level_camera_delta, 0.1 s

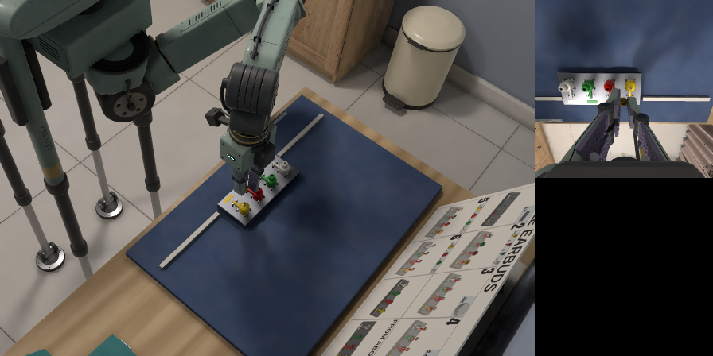R 30 914 622, 0 100 0, -63 0 -77, 10. Base. Camera 1006, 6 82 57, 100 -8 0

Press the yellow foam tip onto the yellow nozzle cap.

R502510484499500500497 B500500500
